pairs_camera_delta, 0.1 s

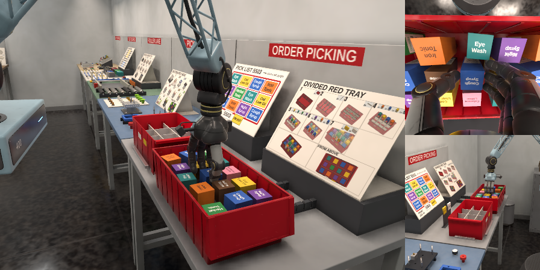R 17 107 874, -4 94 34, -37 -33 87, 53, tips 0 -39 176, 30 37 178, 0 37 178, -30 37 178. Base. Camera 508, 2 -95 -31

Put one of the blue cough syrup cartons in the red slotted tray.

position x=+0 y=+0 z=+0 rotation rx=-0.1 ry=+0.0 rz=-0.1 grip=-1 thumb thumb_x=+0 thumb_y=+1 thumb_z=+0 index index_x=+0 index_y=-2 index_z=+0 middle middle_x=+0 middle_y=-1 middle_z=+0 ring ring_x=+0 ring_y=+0 ring_z=+0 | base forward=+0 left=+0 turn_left=+0.0
